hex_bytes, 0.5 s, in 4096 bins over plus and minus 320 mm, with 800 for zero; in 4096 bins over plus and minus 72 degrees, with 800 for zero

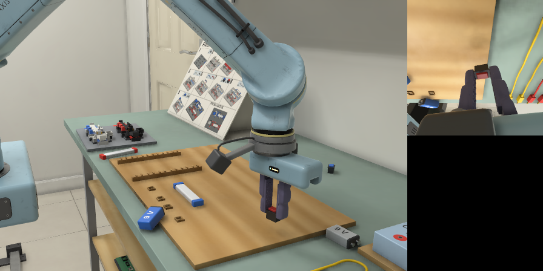R 102 271 577, 0 100 0, 64 -1 -77, 20. Base. Camera 333, 0 27 96, 100 0 0

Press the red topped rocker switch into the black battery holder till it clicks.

8C24EC7A28017FA843FFF800800800
